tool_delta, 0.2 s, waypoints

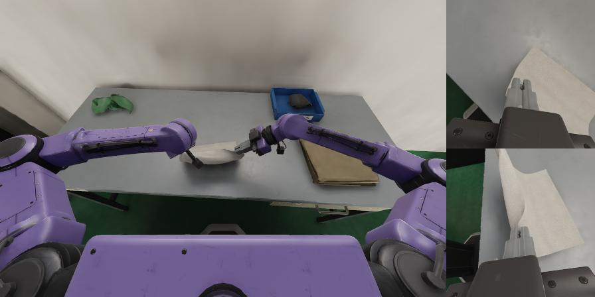R 62 501 314, -74 67 0, 0 1 100, 3. L -169 494 310, -25 90 36, 82 0 58, 4. Base. Head 0 57. Camera 1453, 0 84 54, 100 0 0

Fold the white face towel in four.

R491519511505491516499 L503504519500500500496 B499500500
